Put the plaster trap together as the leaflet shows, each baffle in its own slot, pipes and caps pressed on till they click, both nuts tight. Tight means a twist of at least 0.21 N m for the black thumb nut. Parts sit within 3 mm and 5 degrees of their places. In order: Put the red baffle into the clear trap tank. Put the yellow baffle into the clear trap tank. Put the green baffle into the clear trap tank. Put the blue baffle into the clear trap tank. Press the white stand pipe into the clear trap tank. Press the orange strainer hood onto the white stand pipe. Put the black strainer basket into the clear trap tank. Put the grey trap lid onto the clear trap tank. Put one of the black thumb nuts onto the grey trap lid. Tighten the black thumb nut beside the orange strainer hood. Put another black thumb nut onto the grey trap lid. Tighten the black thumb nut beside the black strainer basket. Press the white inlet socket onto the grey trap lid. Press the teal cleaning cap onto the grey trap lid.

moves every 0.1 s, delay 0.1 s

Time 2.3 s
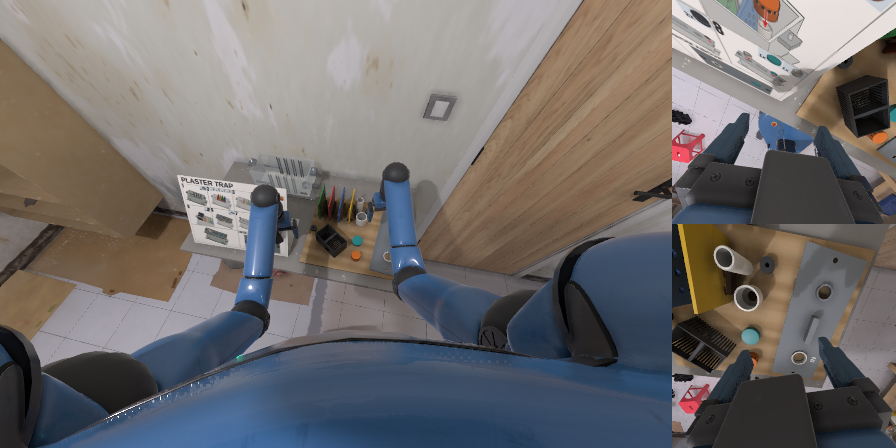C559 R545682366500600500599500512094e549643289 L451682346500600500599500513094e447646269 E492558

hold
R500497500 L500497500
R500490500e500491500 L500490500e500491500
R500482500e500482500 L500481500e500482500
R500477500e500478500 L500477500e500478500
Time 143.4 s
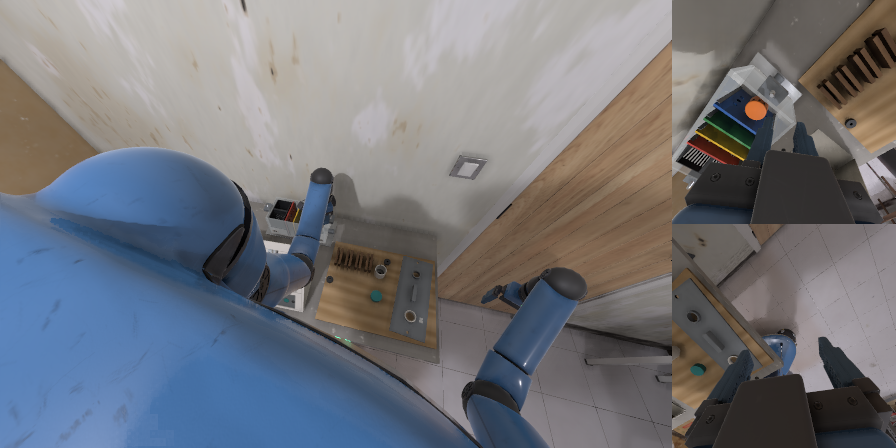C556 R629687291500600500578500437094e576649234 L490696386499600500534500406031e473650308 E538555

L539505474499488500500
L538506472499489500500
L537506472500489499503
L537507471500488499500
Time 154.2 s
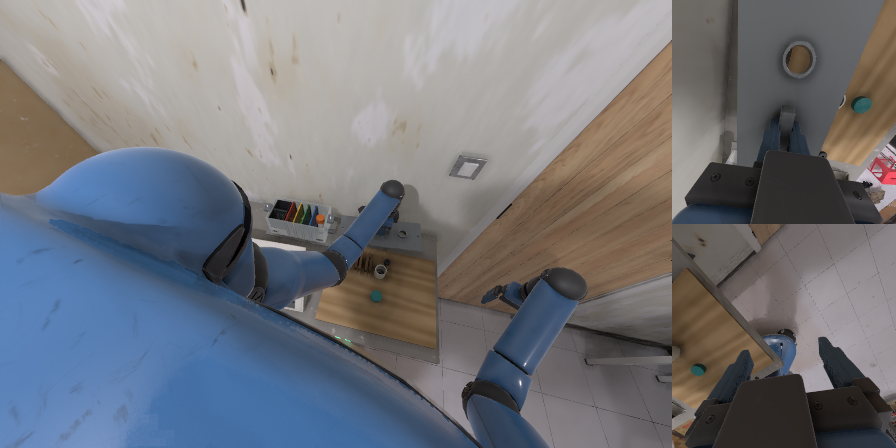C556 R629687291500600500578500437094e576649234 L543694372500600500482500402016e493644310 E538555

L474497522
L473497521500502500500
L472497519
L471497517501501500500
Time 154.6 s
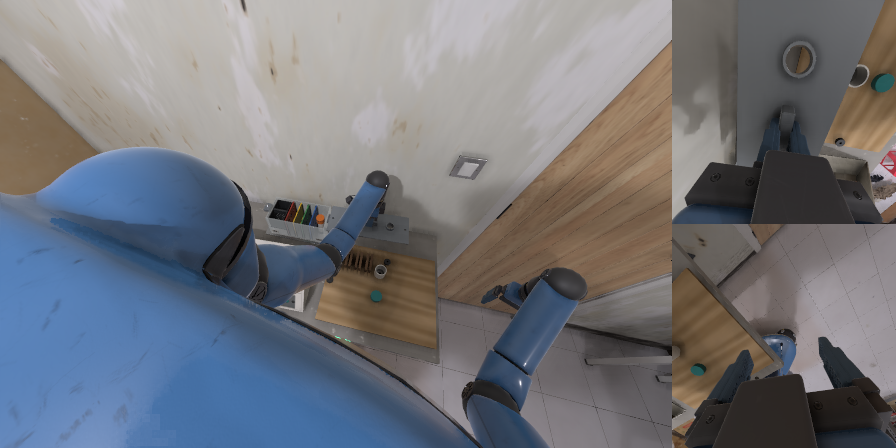C556 R629687291500600500578500437094e576649234 L533694381499600499479499402016e491643314 E538555

L469498514501501500500
L468498512500501500500
L467497510
L466497509
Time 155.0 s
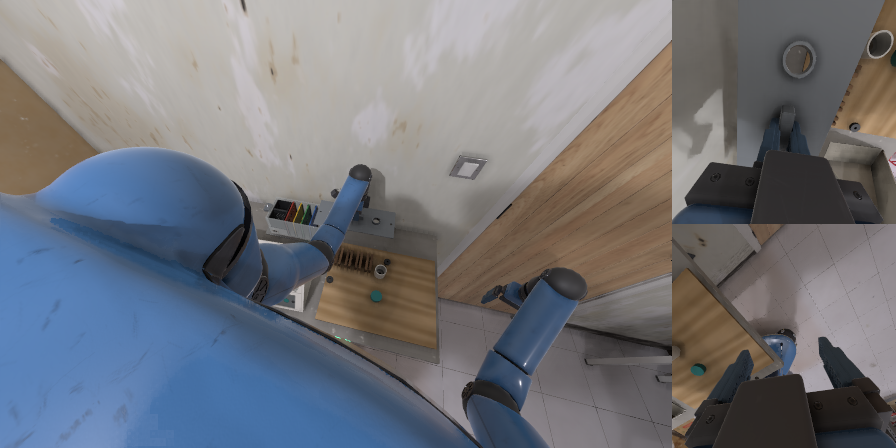C556 R629687291500600500578500437094e576649234 L518693389500600500477500403016e484644316 E538555

L466498508
L466498508
L466498508
L466498508
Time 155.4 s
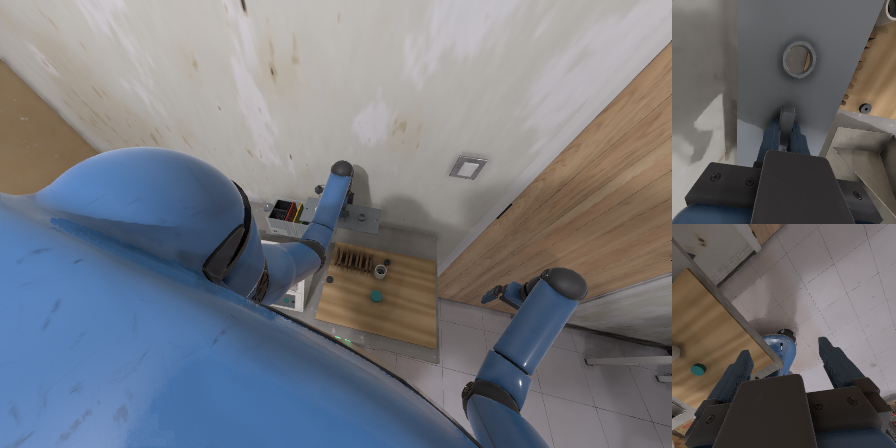C556 R629687291500600500578500437094e576649234 L502693393500600500477500403016e478645317 E538555

L466498508
L467498508
L467499508
L466499508
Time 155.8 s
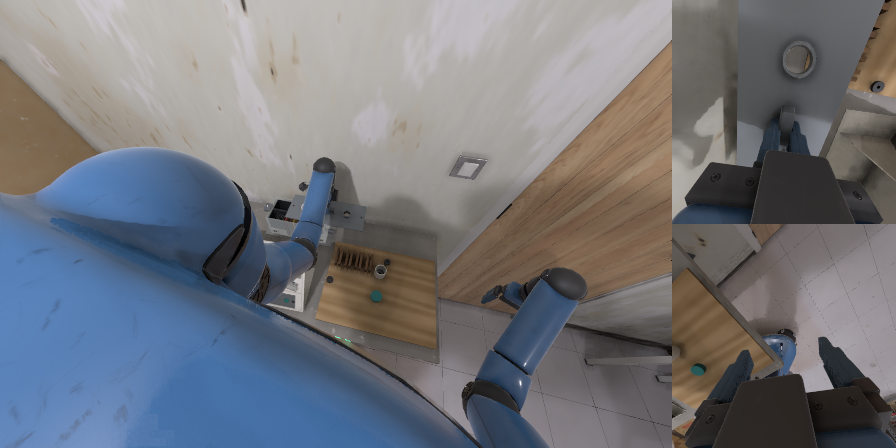C556 R629687291500600500578500437094e576649234 L489693397500600500477500403016e474645318 E538555

L465498508
L466498508
L468499508
L470499507
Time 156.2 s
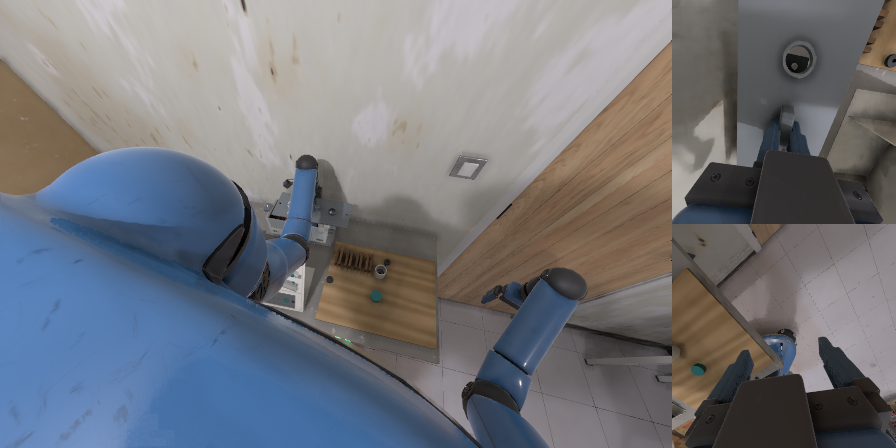C556 R629687291500600500578500437094e576649234 L474693400500600500477500403016e468643321 E538555

L474501506
L479502505
L485503502
L490503501
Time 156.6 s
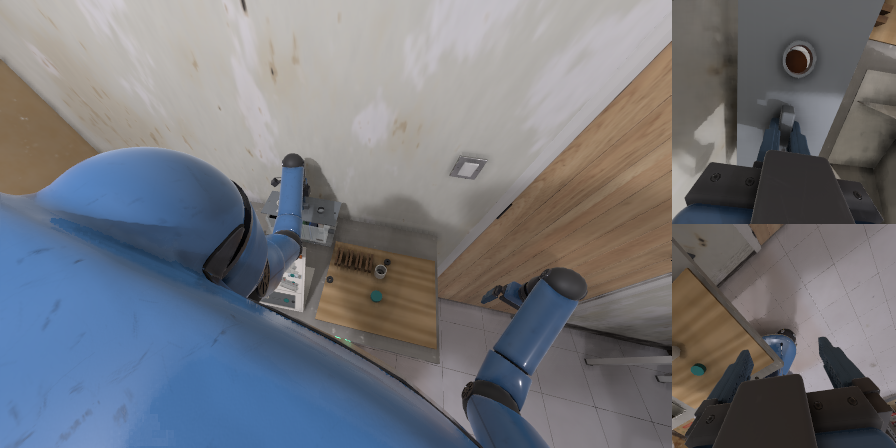C556 R629687291500600500578500437094e576649234 L461695404500600500477500403016e463642324 E538555

L494503500
L497501500
hold
hold
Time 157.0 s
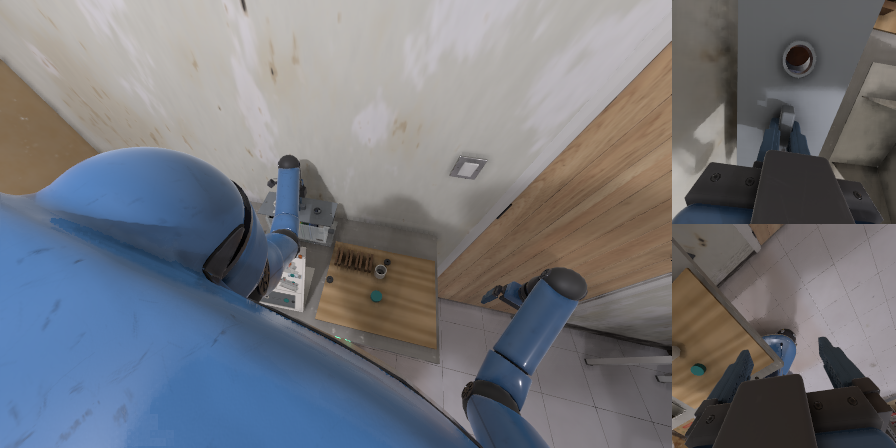C556 R629687291500600500578500437094e576649234 L459697404500600500477500403016e462641324 E538555

hold
L500499499
hold
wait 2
L500500499
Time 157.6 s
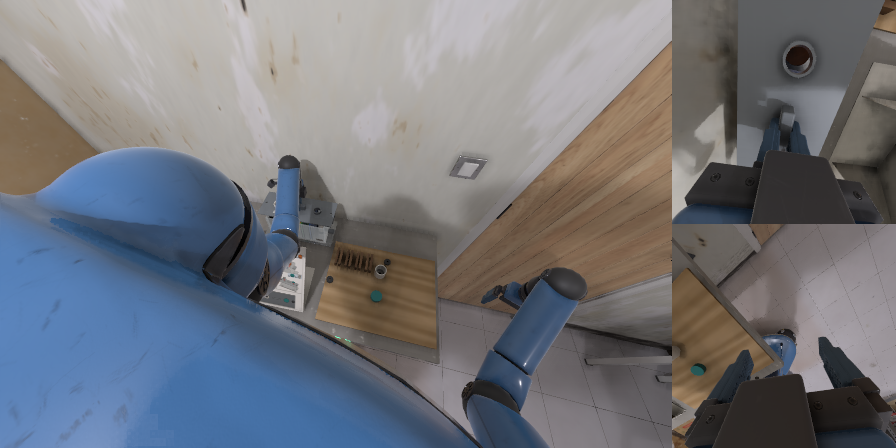C556 R629687291500600500578500437094e576649234 L459697404500600500477500403016e462641324 E538555

L499501500
L499501500
L500501500
L500501499
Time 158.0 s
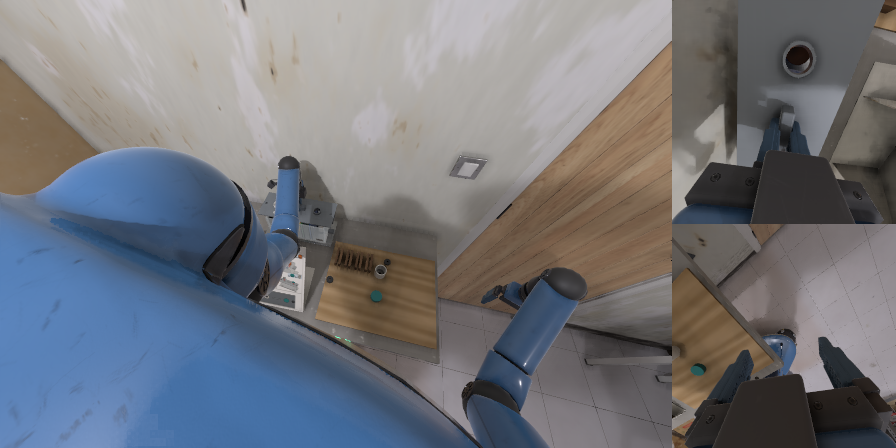C556 R629687291500600500578500437094e576649234 L459698404500600500477500403016e462641324 E538555

L500501499
L500501499
L500502500
L500502499
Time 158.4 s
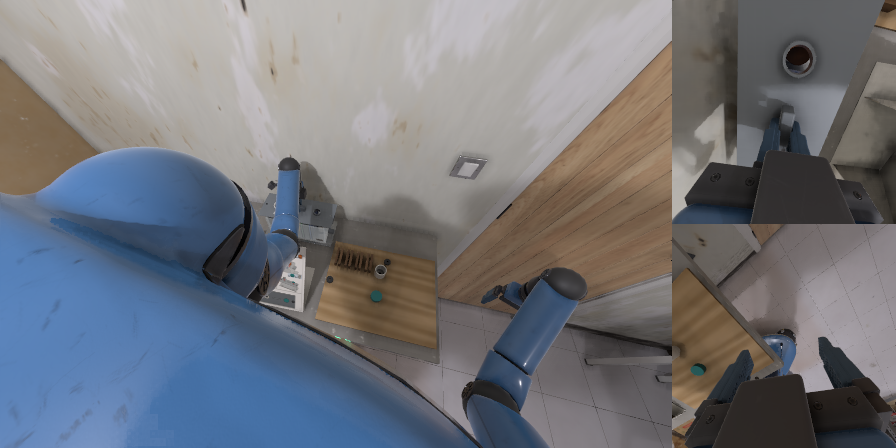C556 R629687291500600500578500437094e576649234 L459699404500600500477500403016e462641324 E538555

L500501499
L500501499
L500502500
L500501500
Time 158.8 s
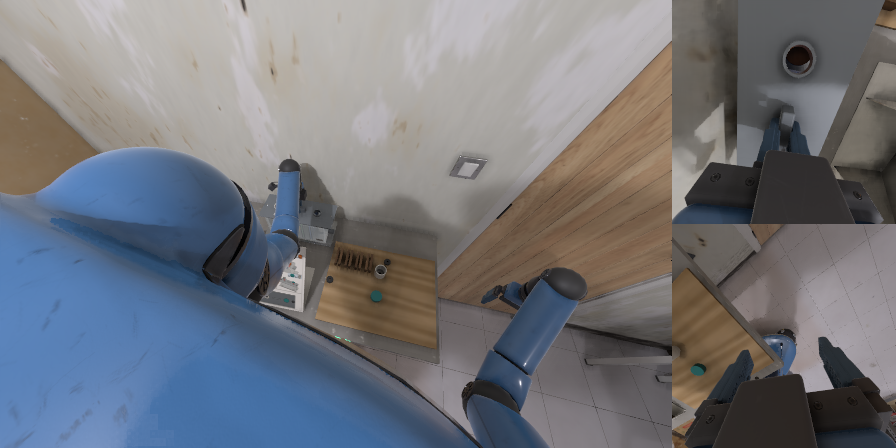C556 R629687291500600500578500437094e576649234 L459701404500600500477500403016e462642324 E538555

L500501499
L500501499
L500502499
L500501500
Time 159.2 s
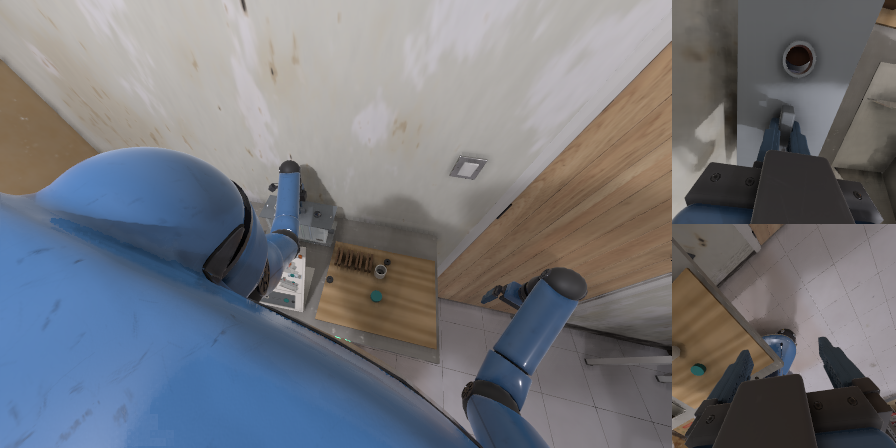C556 R629687291500600500578500437094e576649234 L459703404500600500477500403016e462642324 E538555

L500502499
hold
L500499500
hold
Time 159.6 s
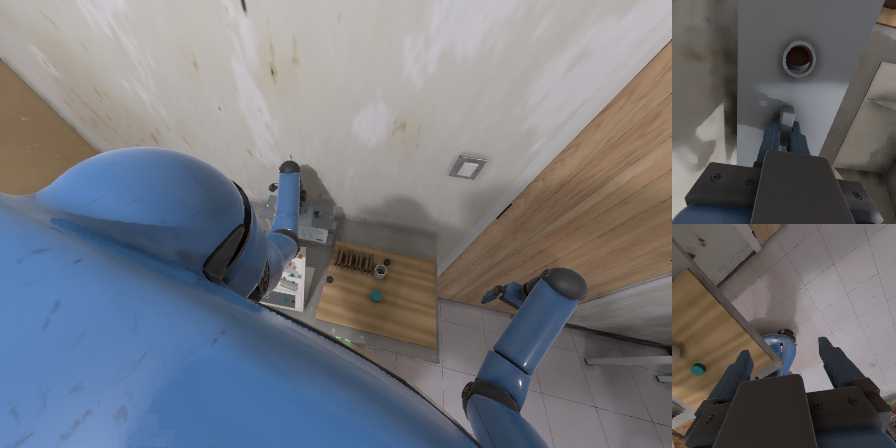C556 R629687291500600500578500437094e576649234 L459703405500600500477500403016e462641325 E538555

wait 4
L500499499500500500514
L500500499
hold
hold
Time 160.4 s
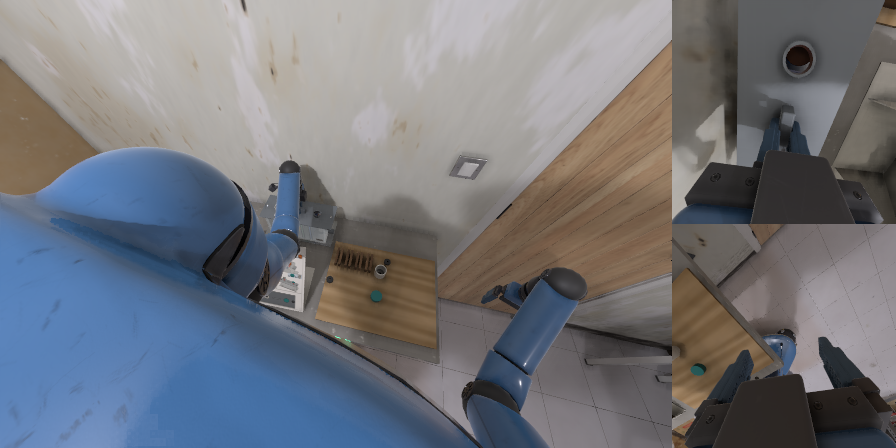C556 R629687291500600500578500437094e576649234 L459703404500600500477500403016e462641324 E538555

hold
hold
L500499500
L500497500
L500493500
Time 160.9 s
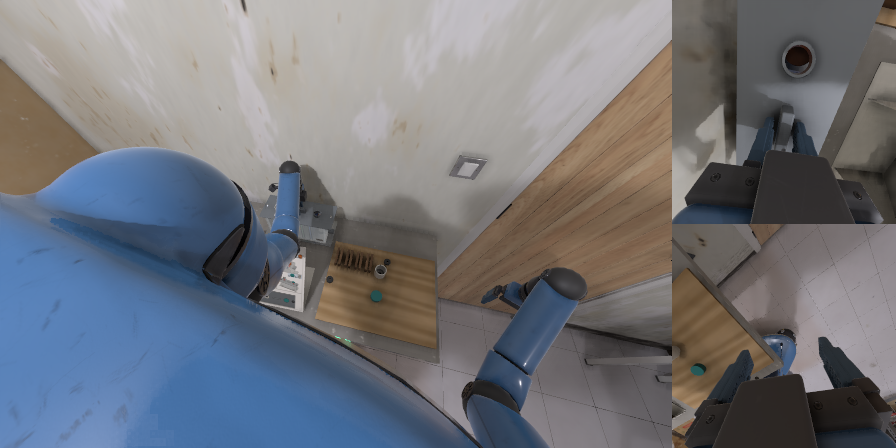C556 R629687291500600500578500437094e576649234 L459702404500600500477500403030e462641324 E538555

L500489499
L501485499
L504484498500498500500
L509485496500496500505
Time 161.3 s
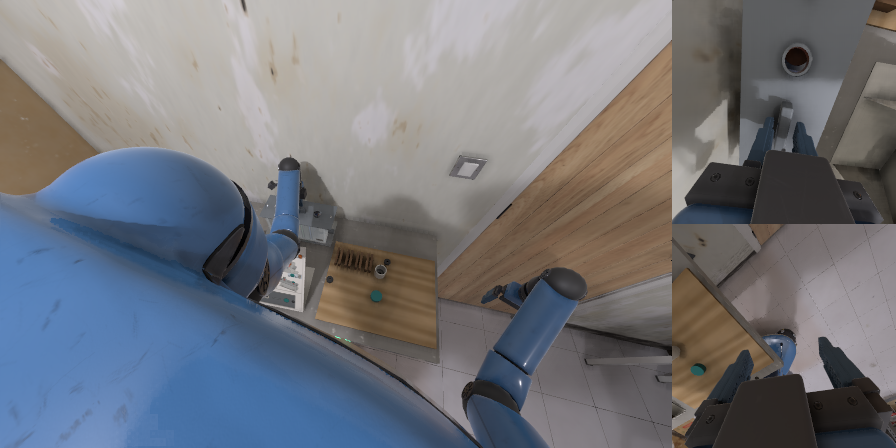C556 R629687291500600500578500437094e576649234 L459697404500600500477500403030e463642324 E538555

L517489492500492500500
L526493488500488500503
L532497485500486500500
L537500484499484500504
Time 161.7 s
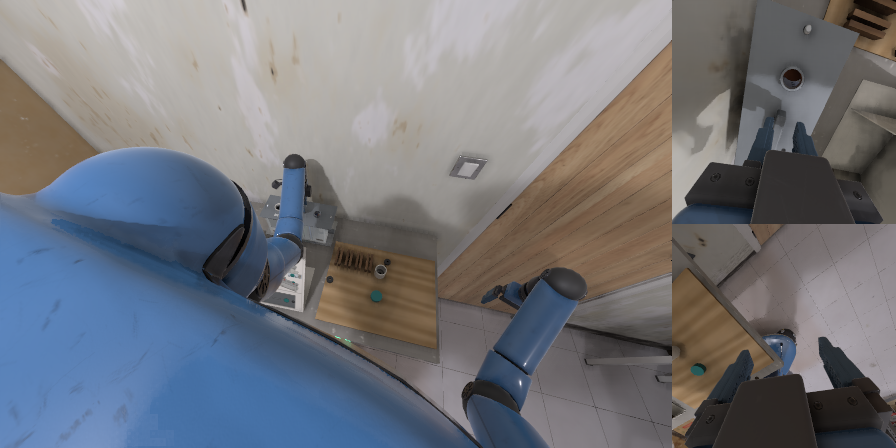C556 R629687291500600500578500437094e576649234 L466693401500600500489500401030e466644321 E538555

L539501483499483500500
L539501483500483500500
L538501483500483500503
L538501483500482500503
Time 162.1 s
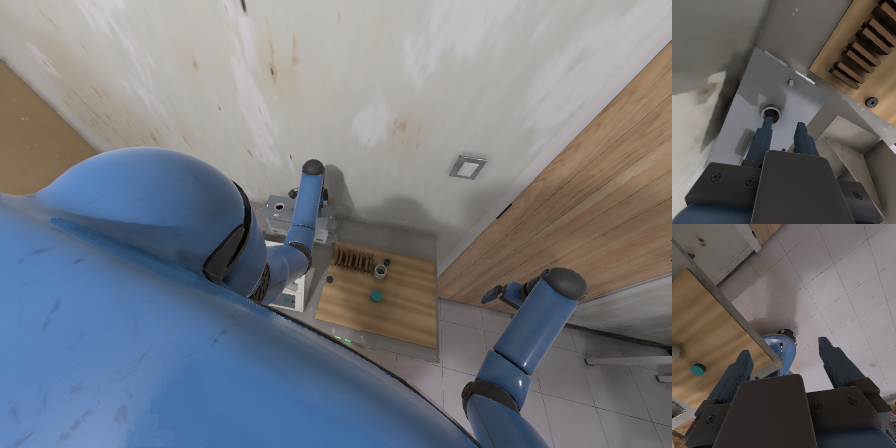C556 R629687291500600500578500437094e576649234 L483693393499600500514500401034e471647315 E538555

L539501483500482499500
L538501483500483499500
L538502483500483500500
L538505482500483500500
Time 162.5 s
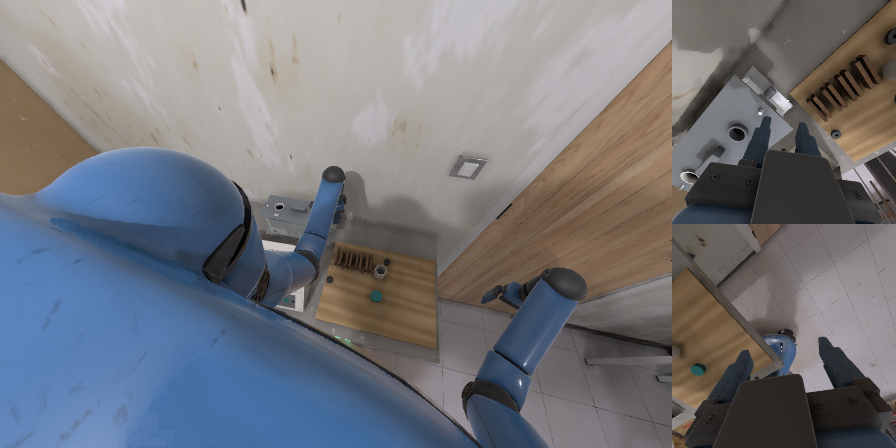C556 R629687291500600500578500437094e576649234 L500694386499600500541500409037e477649310 E538555

L537507482500483499500
L536510482500483499504
L536512481500484500500
L536514481500484500500
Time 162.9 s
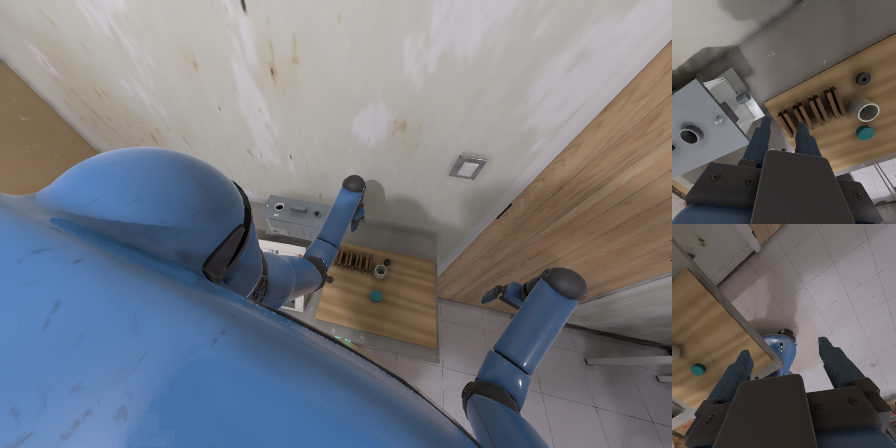C556 R629687291500600500578500437094e576649234 L519698376499600500566501425037e483650305 E538555

L536515481500484499500
L536515481500484499506
L535514480500484499500
L535514480500484499500
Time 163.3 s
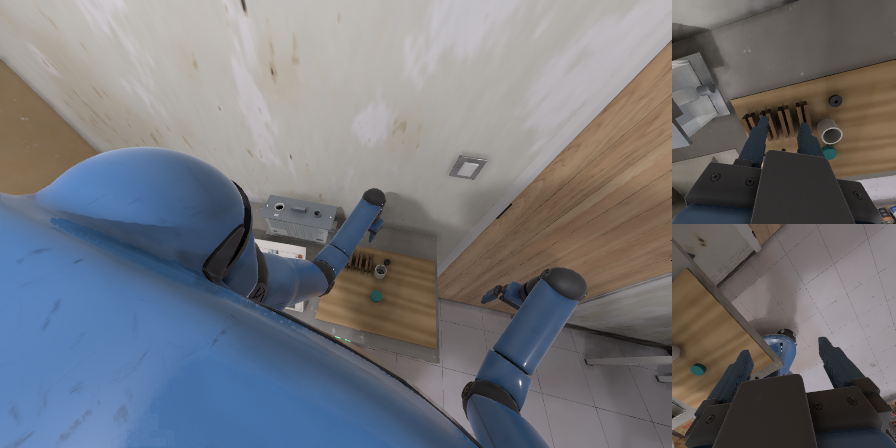C556 R629687291500600500578500437094e576649234 L533704369499600500580501441043e487649303 E538555

L534515482500484500500
L532516483500485500500
L528517485500487499500
L522517487500490499504
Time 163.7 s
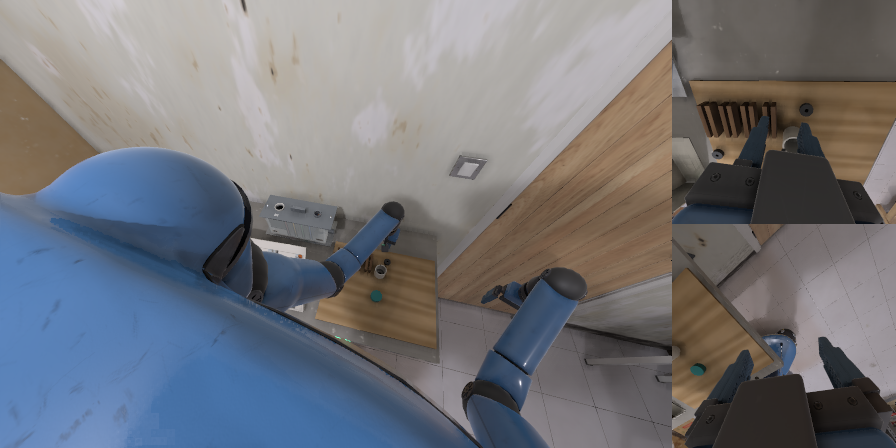C556 R629687291500600500578500437094e576649234 L548711360499600500592501462043e494648302 E538555

L515518491500493499500
L509519494500496499500
L506519495500497500500
L505517497500498500500
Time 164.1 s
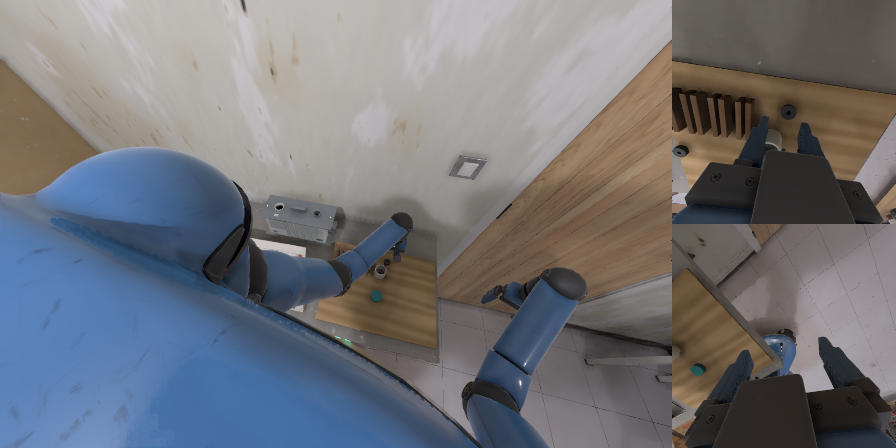C556 R629687291500600500578500437094e576649234 L555719356500600500596500473046e498646303 E538555

L504514498500499499497
L502510498500499499500
L501506499500499500500
hold
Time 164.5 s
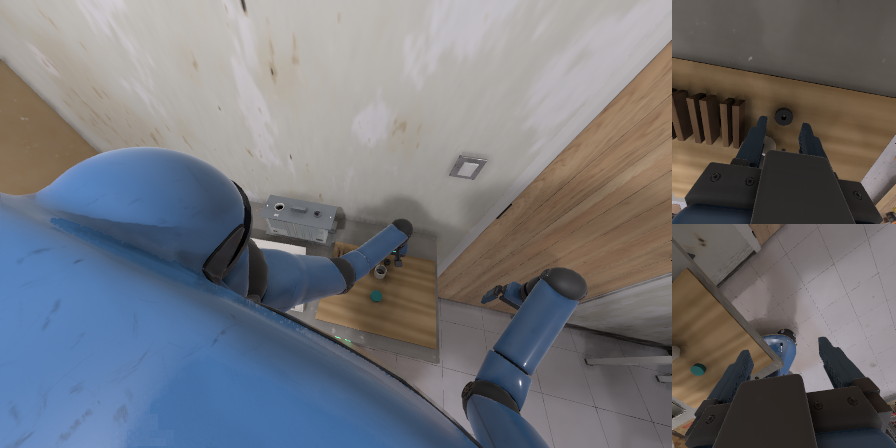C556 R629687291500600500578500437094e576649234 L557726355500600499597500476044e501644304 E538555

L500500500
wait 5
L500500500
L500501500
L500503500
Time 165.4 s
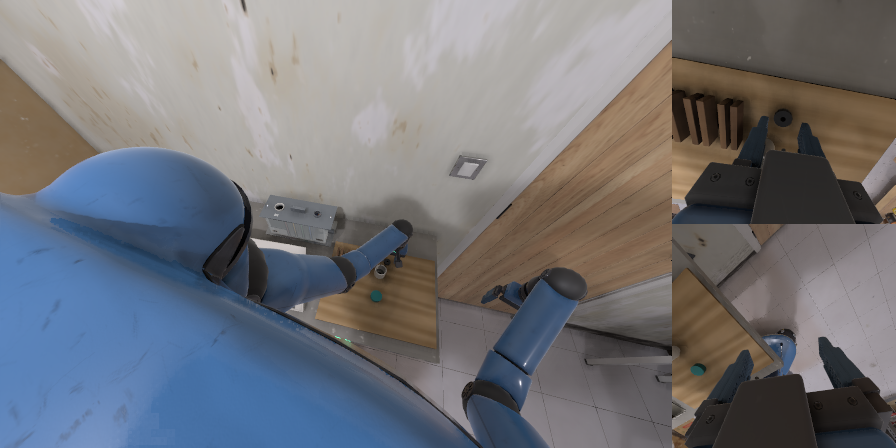C556 R629687291500600500578500437094e576649234 L557727355500600499597500476044e501644304 E538555

L499504500
L499505501
L499506501
L500505501500500500503
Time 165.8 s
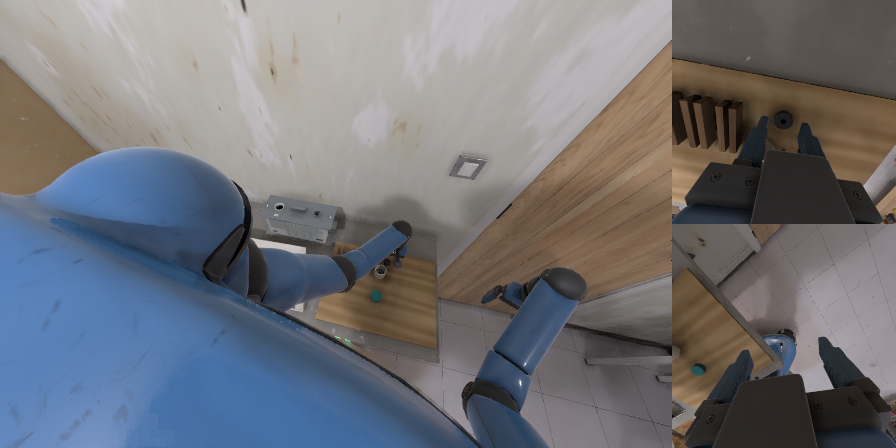C556 R629687291500600500578500437094e576649234 L557729355500600499597500476044e501644305 E538555

L499505500
L499505500
L500506500
L500505500500500499494
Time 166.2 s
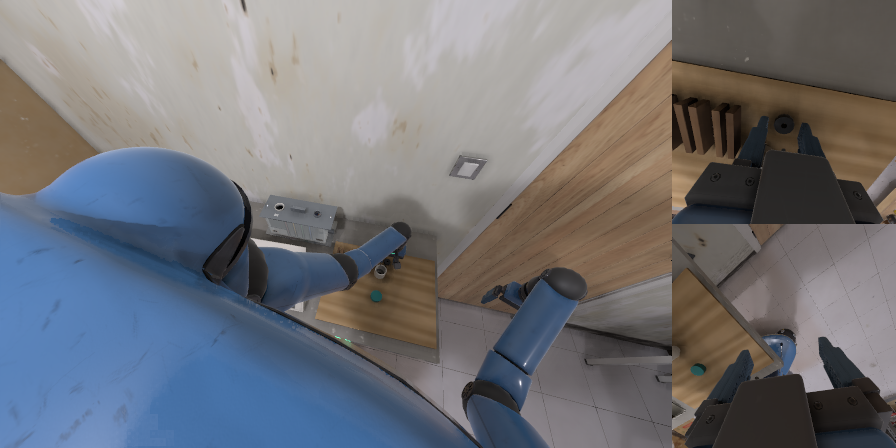C556 R629687291500600500578500437094e576649234 L557731355499600499597500476047e502643305 E538555

L500505500
L500505500
L500504500
L500505499501500500504
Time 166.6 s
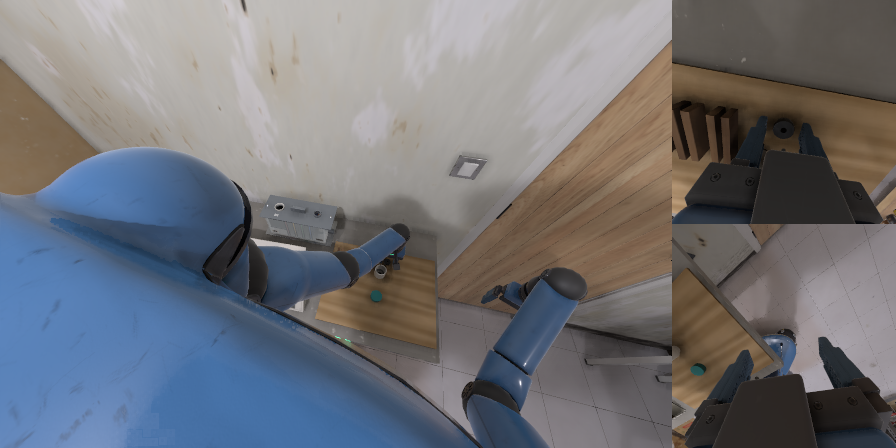C556 R629687291500600500578500437094e576649234 L557734355500600499597500476046e503642307 E538555

L499505499
L499503500
hold
L500500500
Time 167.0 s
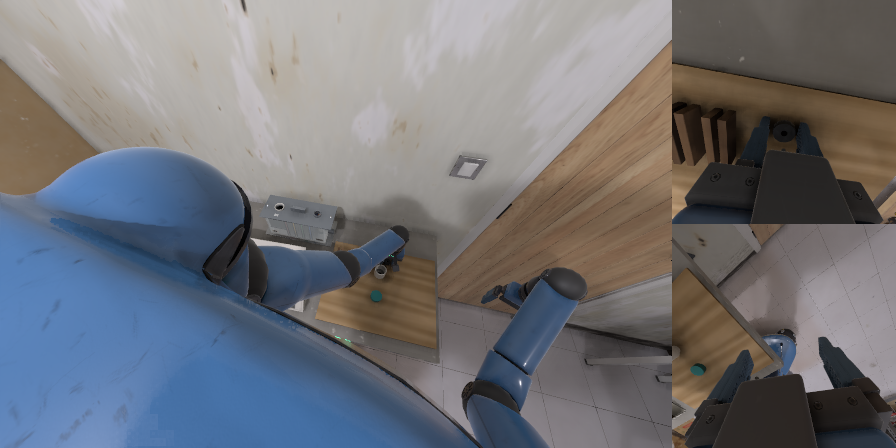C556 R629687291500600500578500437094e576649234 L557736355500600500597500476040e504641307 E538555

L500500500500500500460
hold
hold
hold
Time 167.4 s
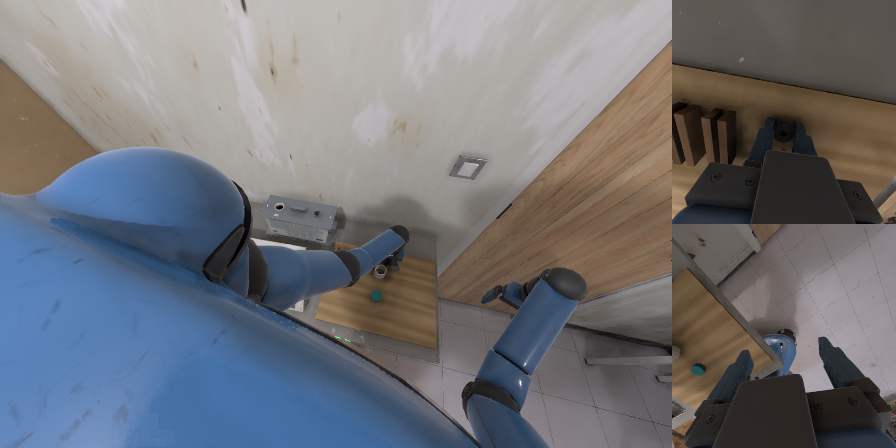C556 R629687291500600500578500437094e576649234 L557736355500600500597500476028e504641307 E538555

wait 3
L500499500
L500495499
L500491499
L500486499
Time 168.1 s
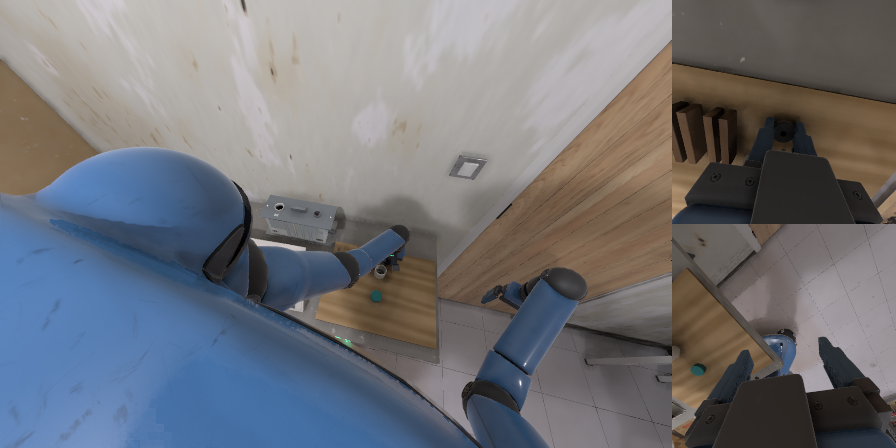C556 R629687291500600500578500437094e576649234 L557734355500600500597500476028e503642306 E538555

L500480500
L499477500
L498475501499499501500
L494475505499497501500
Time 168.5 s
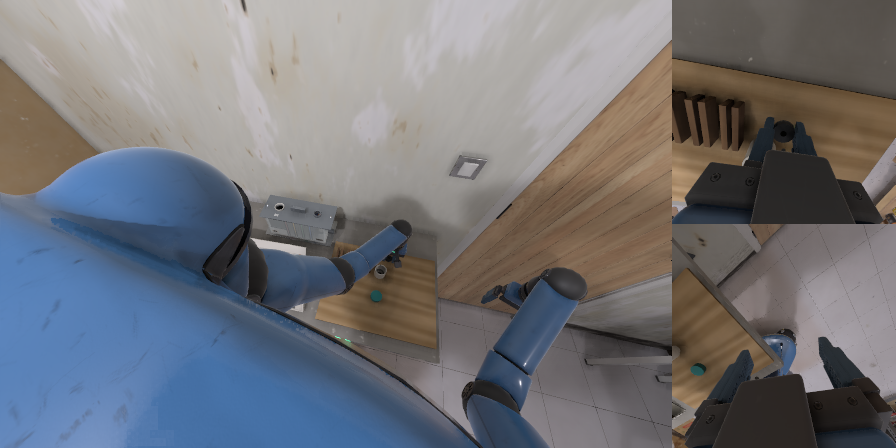C556 R629687291500600500578500437094e576649234 L557725355500600500597500476028e500645303 E538555

L489475508500495500500
L483476512500492500500
L478476516500489500500
L475476520500488500500
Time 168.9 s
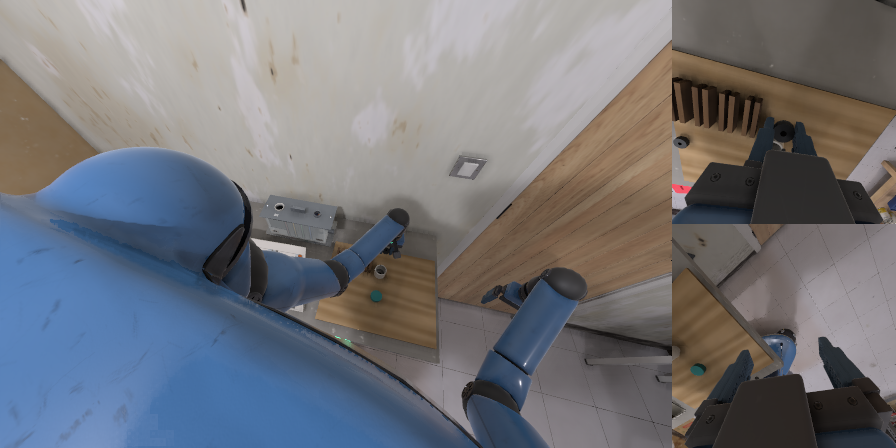C556 R629687291500600500578500437094e576649234 L550713360500600500599500488028e494647303 E538555

L473476521500487501500
L473476521500487501500
L472476521500487500500
L471478521500487500500
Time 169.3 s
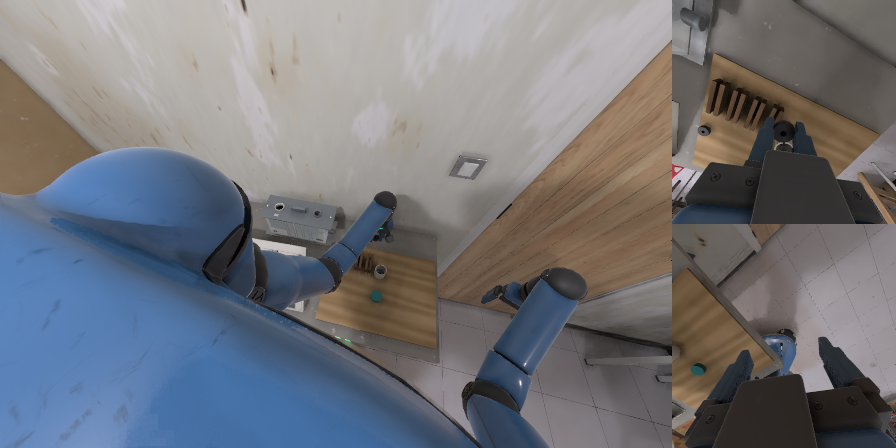C556 R629687291500600500578500437094e576649234 L538702370500600500600500508028e490648306 E538555

L470480521500487501500
L468484521500487501500
L466487520500487500500
L465490521500487500500
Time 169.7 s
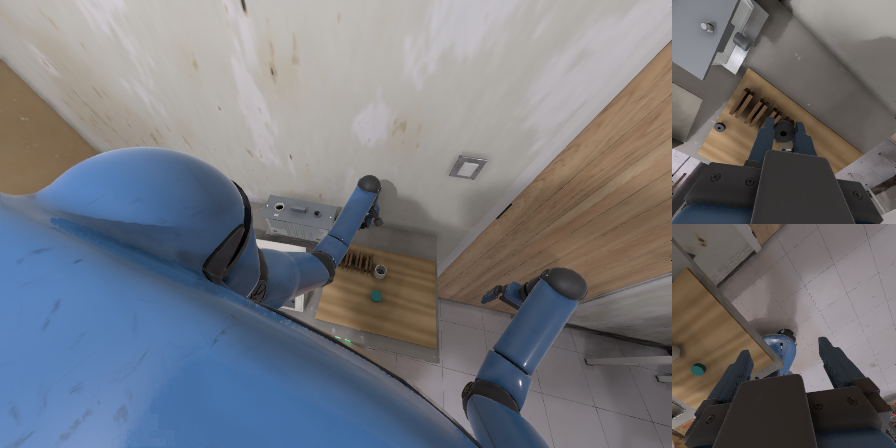C556 R629687291500600500578500437094e576649234 L523694379500600500596500528028e485647310 E538555

L464492521500486500500
L464494520500486501500
L465494518500487501500
L467495517500489500500
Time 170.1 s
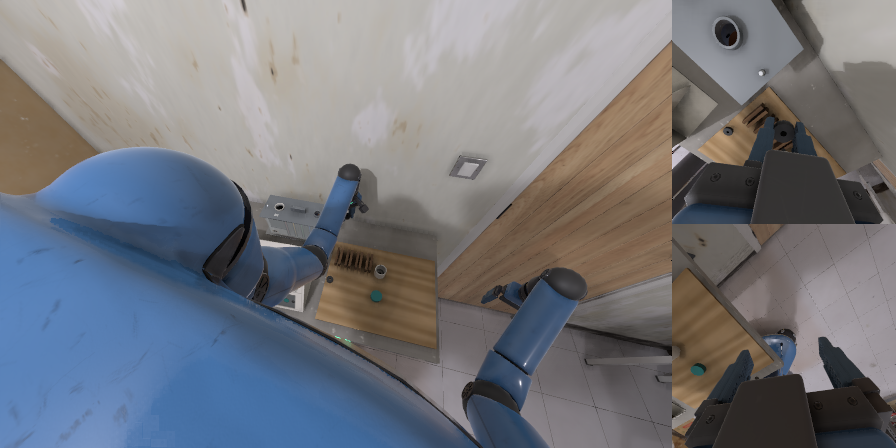C556 R629687291500600500578500437094e576649234 L509692387500600499589500546028e482646313 E538555

L471496516501491500500
L477498513501493500500
L483500509500495501500
L489501505500497501500
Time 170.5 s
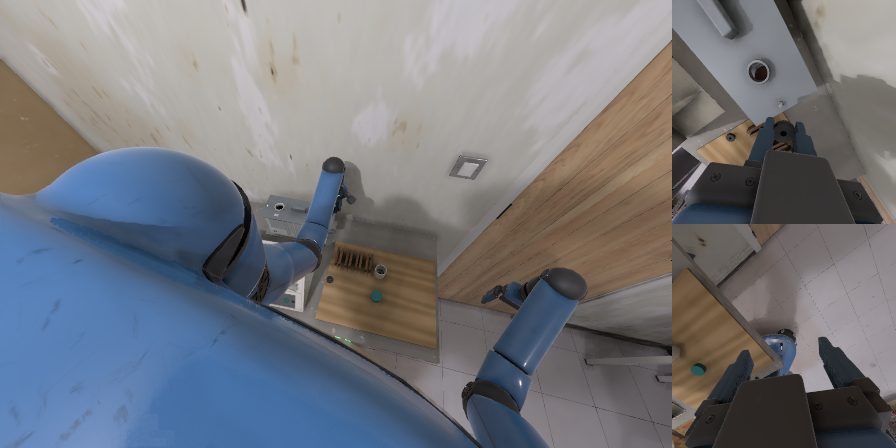C556 R629687291500600500578500437094e576649234 L498691394500600500582500557028e478645317 E538555

L494501503500498500500
L497500501
hold
L499500500
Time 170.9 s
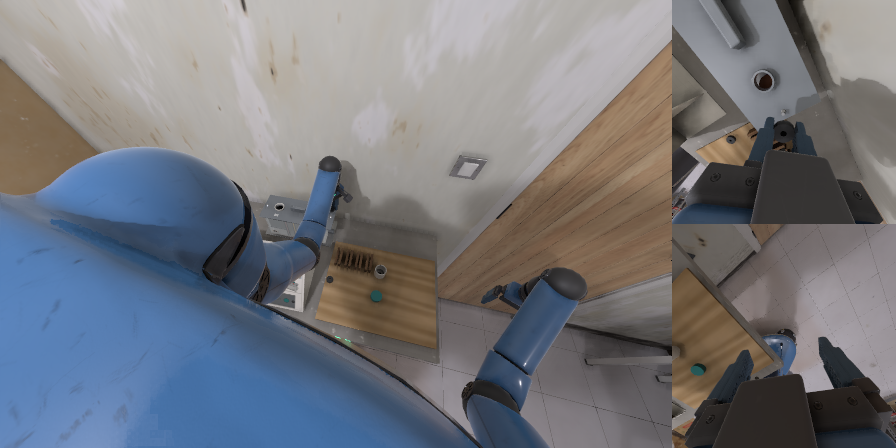C556 R629687291500600500578500437094e576649234 L495691395500600500581500559028e476644319 E538555

hold
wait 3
L500500499
L500502499
L500504500
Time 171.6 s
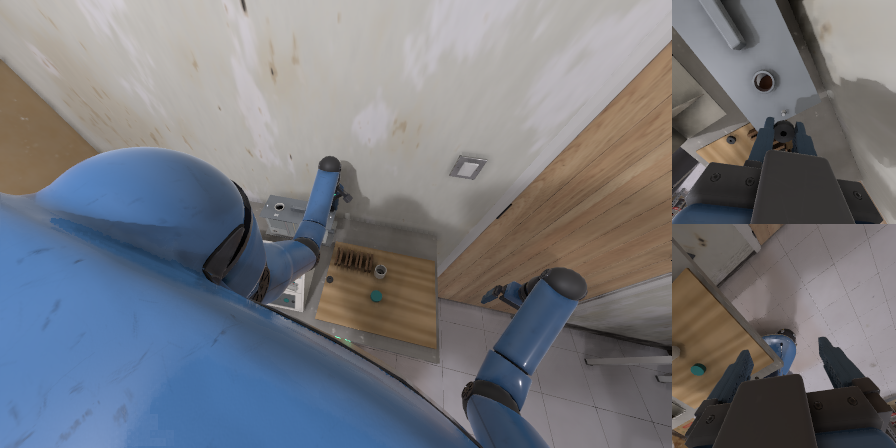C556 R629687291500600500578500437094e576649234 L495691395500600500581500559028e476644318 E538555

L499505500
L499504500
L499505500
L499505500
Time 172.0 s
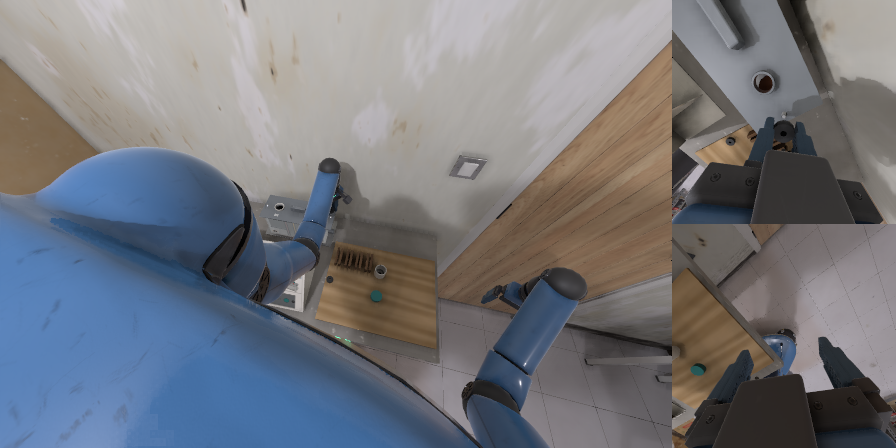C556 R629687291500600500578500437094e576649234 L495694395500600500581500559028e476644318 E538555

L499505500
L499505500
L499505500
L500505500
